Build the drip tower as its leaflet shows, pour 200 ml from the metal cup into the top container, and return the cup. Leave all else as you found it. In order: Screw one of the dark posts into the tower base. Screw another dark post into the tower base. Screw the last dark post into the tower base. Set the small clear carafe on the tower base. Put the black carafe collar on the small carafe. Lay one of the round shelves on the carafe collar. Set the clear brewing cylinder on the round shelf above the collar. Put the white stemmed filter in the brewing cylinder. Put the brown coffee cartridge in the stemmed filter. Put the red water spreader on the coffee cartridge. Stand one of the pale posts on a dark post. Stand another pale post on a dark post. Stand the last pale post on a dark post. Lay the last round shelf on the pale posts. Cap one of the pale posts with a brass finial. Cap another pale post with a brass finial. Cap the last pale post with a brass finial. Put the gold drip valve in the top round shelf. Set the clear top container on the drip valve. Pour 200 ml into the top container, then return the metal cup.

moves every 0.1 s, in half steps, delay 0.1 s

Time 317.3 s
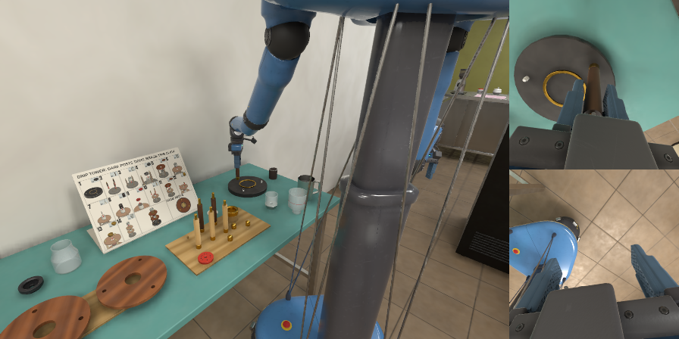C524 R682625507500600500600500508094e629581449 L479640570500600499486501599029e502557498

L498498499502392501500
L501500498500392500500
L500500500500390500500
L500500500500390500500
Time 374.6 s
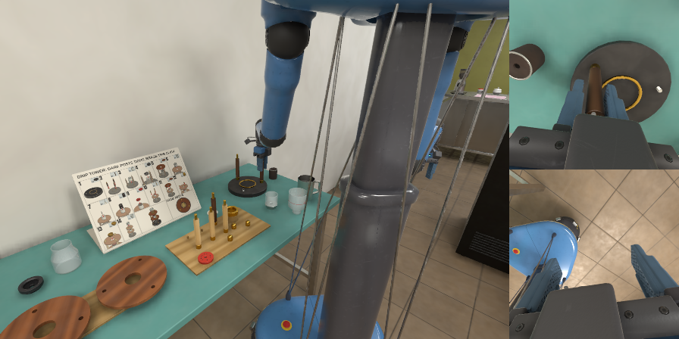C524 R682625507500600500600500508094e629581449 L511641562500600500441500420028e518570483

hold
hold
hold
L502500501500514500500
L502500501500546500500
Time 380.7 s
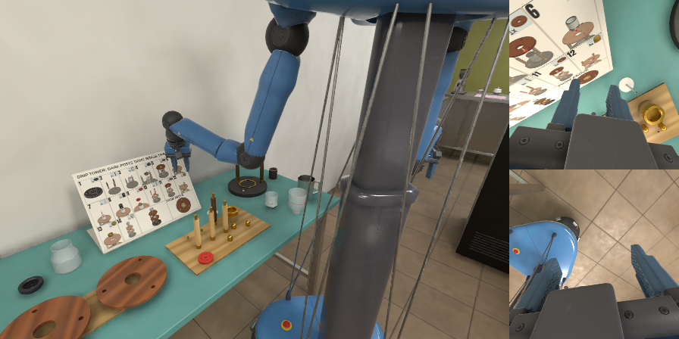C524 R682625507500600500600500508094e629581449 L423613496495595529598500518037e498577449

L465490475504462502500
L467490475504464502500
L469490474503464503500
L469490474503462503500
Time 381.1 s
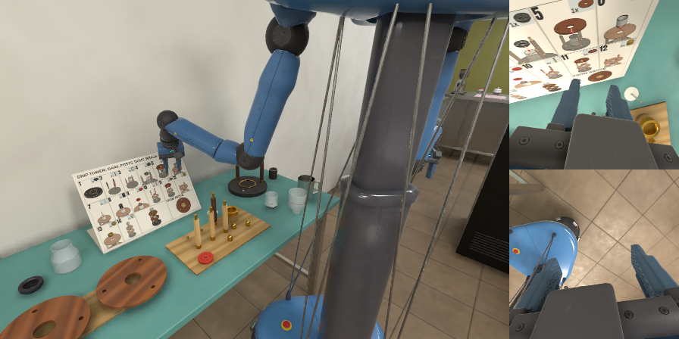C524 R682625507500600500600500508094e629581449 L416611490485594529589500545037e497577448

L469490476504464502500
L472492480503468503500
L476494484503472503500
L482494486501474503500
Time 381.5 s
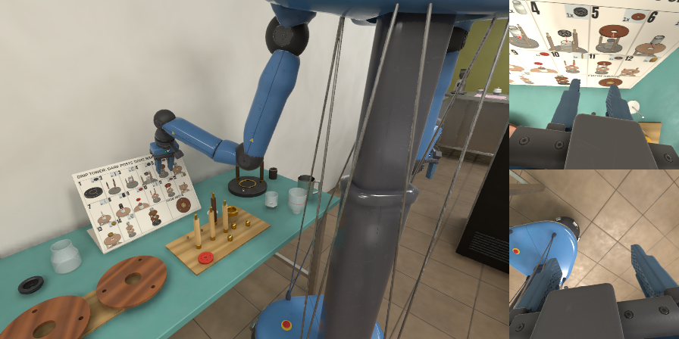C524 R682625507500600500600500508094e629581449 L409609485476593527574500567037e497577447

L482494486501476503500
L489496491502486501500
L495498496
hold
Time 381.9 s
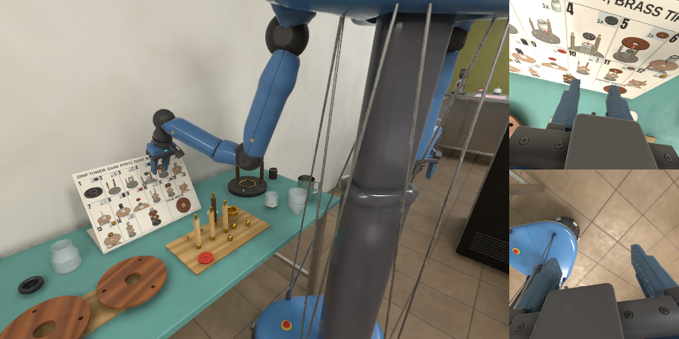C524 R682625507500600500600500508094e629581449 L406608483471593524564500577037e496577447

hold
B499501501
B496506507
B491513517
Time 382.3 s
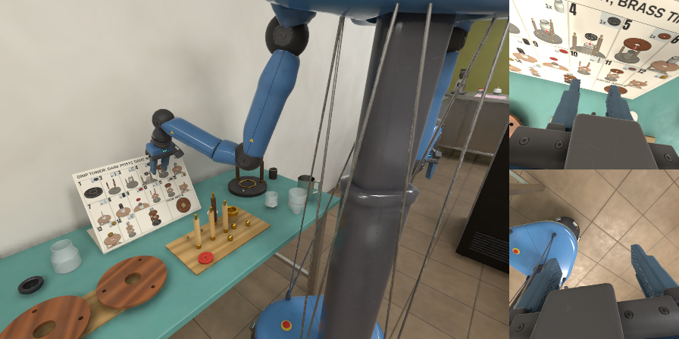C524 R680625507500600500600500509094e628581448 L405608481471593524564500577037e495577445

L497502497500498500500 B486521526
B482527534
B478532540
B476534543
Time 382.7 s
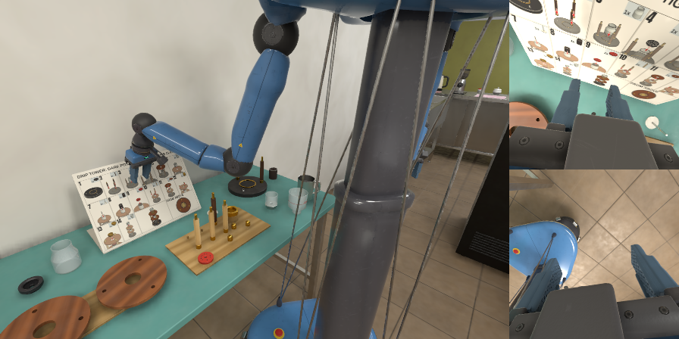C524 R661625508500600500598500519094e615581445 L390608455469593520555500584037e483577429

B475535544
B476533544
B478530541
B481527535
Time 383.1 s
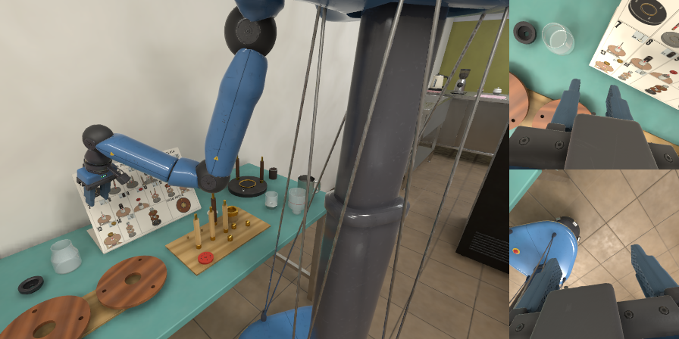C524 R635625506500600500595500532094e598581437 L374608417466593516543500590037e470577404

B485521527
L501498503 B491514518
B496507509
hold
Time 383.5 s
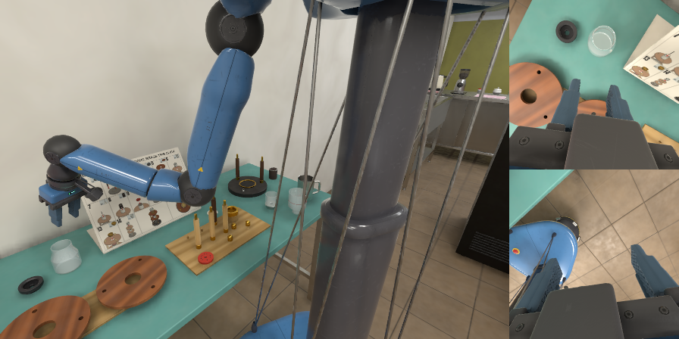C524 R623624504500600500593500537094e591581433 L368608399466593514538500593037e465577392

hold
hold
hold
hold
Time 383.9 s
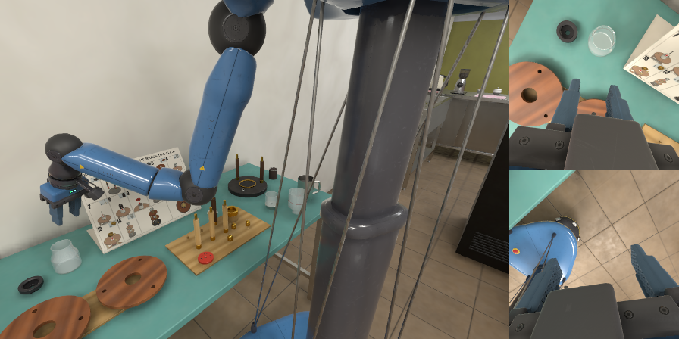C524 R624625505500600500593500537094e591581433 L369608401465593514538500593037e465577393

hold
hold
hold
hold
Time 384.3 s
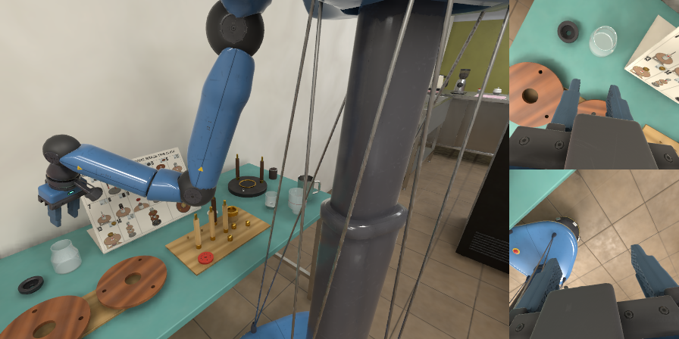C524 R624625505500600500593500537094e591581433 L368608400465593514538500593037e465577393

R500506500e500506500 L500506500e500506500
R500518500e500520500 L500520500e500520500
R499534497e500534500 L501534498e500534500
R500546500e498540499 L500546500e502542501
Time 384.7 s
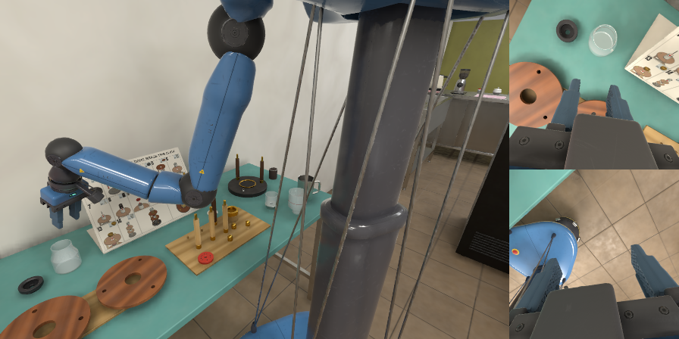C524 R624629504500600500593500537094e591585433 L368612400465593514538500593037e465581393

R500552500e499542497 L500552500e503542499
R502544501e500540500 L500544500e500542500
R500540500e500540500 L500538500e500540500
R500538500e500540500 L500538500e500540500
